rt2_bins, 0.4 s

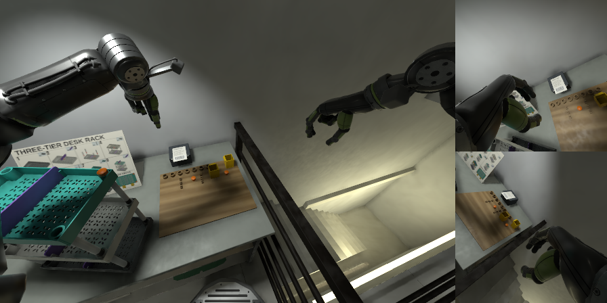R 456 -272 421, 0 0 -100, 77 64 0, 35, tips 15 22 124, 24 72 125, 6 72 125, -10 41 66, -21 39 59. L 544 228 422, 0 0 -100, -88 -48 0, 35, tips 15 -22 124, 23 -72 125, 6 -72 125, -10 -40 66, -22 -39 59. Base. Head 0 43. Camera 111 -7 688, 73 0 -68, 0 -100 0

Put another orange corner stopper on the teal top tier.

0 128 129 128 128 128 128 161 128 128 128 128 128 128 128 128 128 128 128 128 128 128 128 128 129 128 128 128 128 161 128 128 128 128 128 128 128 128 128 128 128 128 128 128 128 144 95 128 128 128
